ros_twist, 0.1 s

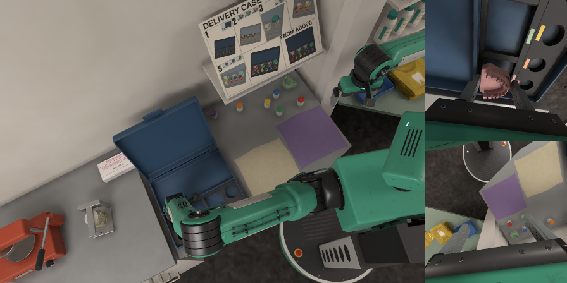R 344 47 420, 0 0 -100, 0 100 0, 110. L 124 756 57, -7 23 -97, -95 -30 0, 60. Base. Camera -110 453 1365, 39 7 -92, -15 -98 -14

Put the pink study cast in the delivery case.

right_twist: {linear: {x: 0.000, y: 0.000, z: 0.000}, angular: {x: 0.00, y: 0.00, z: 0.00}}
right_gripper: {position: 0.110}
left_twist: {linear: {x: -0.004, y: -0.001, z: -0.027}, angular: {x: 0.00, y: 0.00, z: 0.00}}
left_gripper: {position: 0.054}
cmd_vel: {linear: {x: 0.000, y: 0.000}, angular: {z: 0.00}}
